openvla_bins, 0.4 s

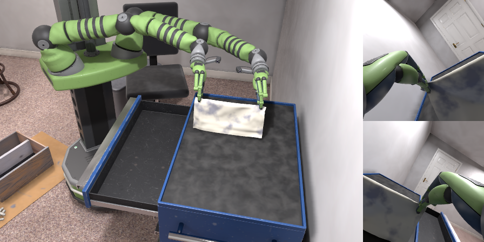R 70 -89 1342, -4 100 -4, -12 -4 -99, 0, tips 16 25 147, 15 43 144, 7 38 70. L 302 -57 1300, 2 99 -14, 7 14 99, 2, tips 15 -23 147, 16 -41 143, 6 -38 71. Camera 1835, 0 -80 -60

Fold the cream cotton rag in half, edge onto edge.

127 127 124 121 127 129 1 128 128 128 128 128 128 128 128 127 128 126 124 121 127 128 0 128 128 128 128 128 128 128 128 128
